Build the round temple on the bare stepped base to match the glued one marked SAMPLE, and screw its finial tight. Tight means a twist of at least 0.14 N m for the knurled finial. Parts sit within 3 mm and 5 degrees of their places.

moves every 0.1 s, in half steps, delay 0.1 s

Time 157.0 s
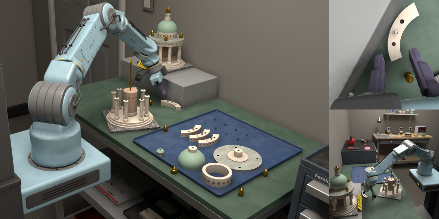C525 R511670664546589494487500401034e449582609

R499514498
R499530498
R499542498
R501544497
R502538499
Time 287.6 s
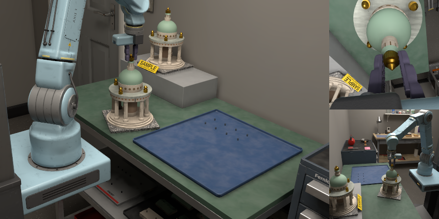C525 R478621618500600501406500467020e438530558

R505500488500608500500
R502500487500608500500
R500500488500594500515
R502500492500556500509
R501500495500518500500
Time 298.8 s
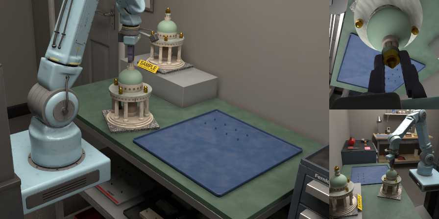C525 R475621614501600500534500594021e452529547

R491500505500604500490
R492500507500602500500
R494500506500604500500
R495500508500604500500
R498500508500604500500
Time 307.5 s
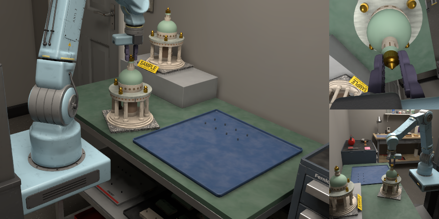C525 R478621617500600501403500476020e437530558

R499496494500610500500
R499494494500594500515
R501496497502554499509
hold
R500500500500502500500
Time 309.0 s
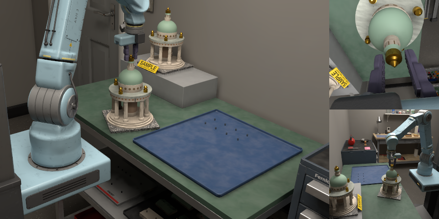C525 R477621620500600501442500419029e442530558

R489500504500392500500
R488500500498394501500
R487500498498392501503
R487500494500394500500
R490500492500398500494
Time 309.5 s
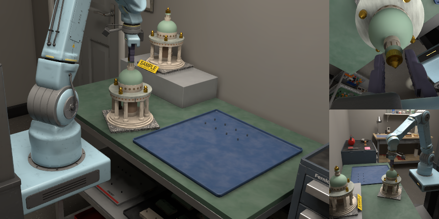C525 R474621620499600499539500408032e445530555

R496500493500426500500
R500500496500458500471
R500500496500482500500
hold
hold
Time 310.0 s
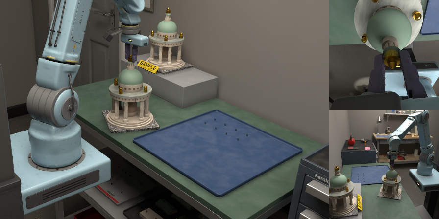C525 R473621619499600499577500436021e446530554

R497500499
hold
hold
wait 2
R499502503500540500500
R502502503500578500500
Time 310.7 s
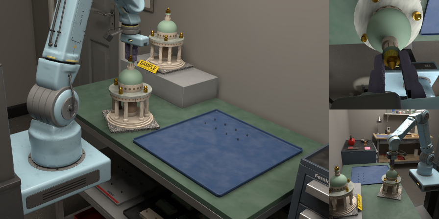C525 R474621619499600499570500429021e446530554

R502502503500594500500
R504502502500594500500
R505502501500596500500
R504502500500594500500
R504502500500588500500
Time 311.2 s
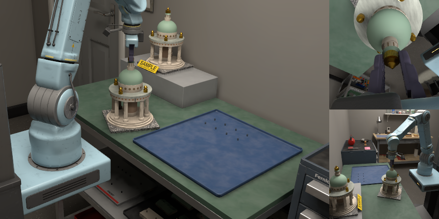C525 R476621620499600500491500400021e443530556

R503502498500580500500
R503502498500566500500
R502502499500554500500
R502502499500546500500
R502502499500542500500
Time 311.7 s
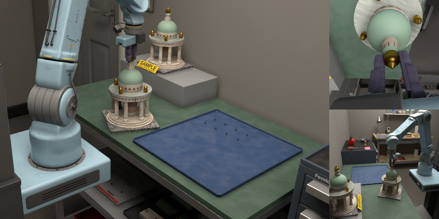C525 R477621619500600500436500424021e441530557

R501502497500544500500
R501502497500542500500
R500502500500532500500
R500502500500522500500
R500502500500518500500
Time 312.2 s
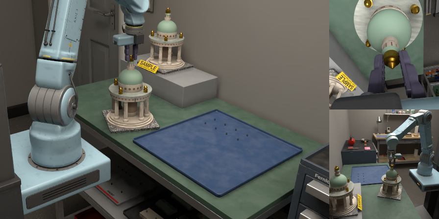C525 R478621618500600500418500443021e440530558

R500502500500516500500
R500502500500516500500
R500502500500516500500
R500502500500516500500
R500502500500516500500
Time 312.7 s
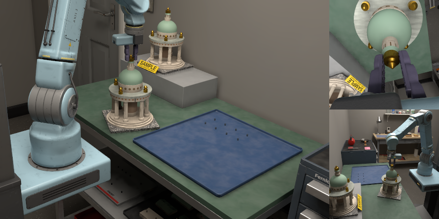C525 R478621618500600500411500454021e439530558

R500502500500516500500
R500502500500516500500
R500502500500516500500
R500502500501518502500
R502502499501528502500
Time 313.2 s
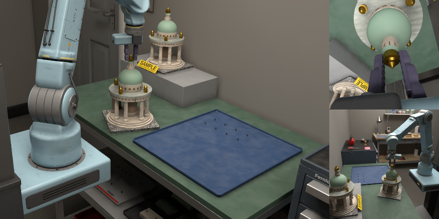C525 R478621618500600501406500467021e439530558

R501502497500538500500
R501502497499542498500
R500502496500542500500
R500502496500542500500
R500502496500540500500
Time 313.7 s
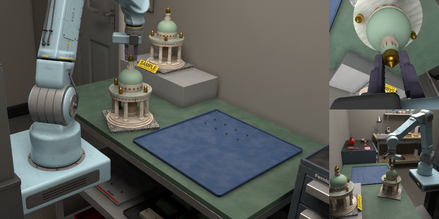C525 R478621617500600501400500503020e437530558

R500502496500544500500
R499502494500542500500
R500502496500532500500
R500500500500494500500
hold
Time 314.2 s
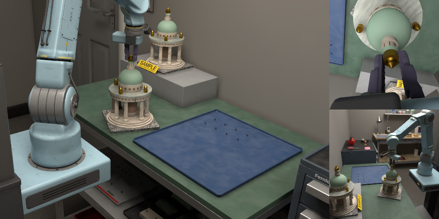C525 R478621616500600501404500527020e436530558

hold
hold
hold
R500500500500498500517
hold
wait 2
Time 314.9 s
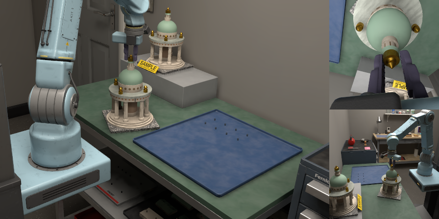C525 R478621616500600501403500524037e436530558

R501498502
R501484502
R503464501
R501438497
R495420491
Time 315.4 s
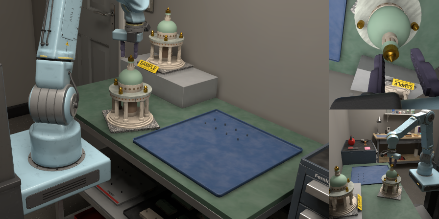C525 R478616617500600501403500523037e435529555

R481420472
R471428450
R465446437
R464460435
R472474449
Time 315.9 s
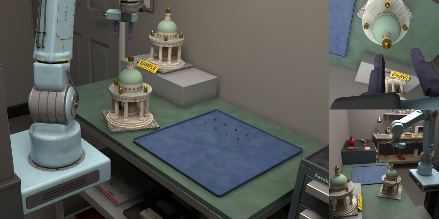C525 R472597606500600501403500523037e432523535

R482484466
R492492486
R497498495
hold
hold
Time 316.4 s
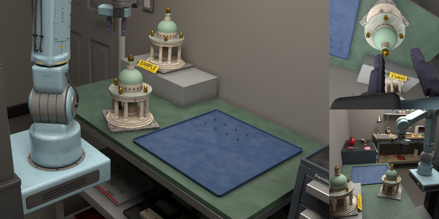C525 R468594600500600501403500523037e431522529

hold
hold
hold
hold
hold
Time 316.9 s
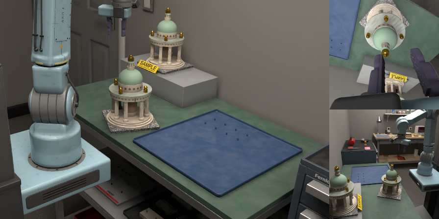C525 R468594599500600501403500523037e431522529

hold
hold
hold
hold
hold
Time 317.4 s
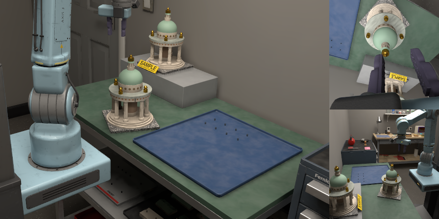C525 R468594600500600501403500523037e431522529

done
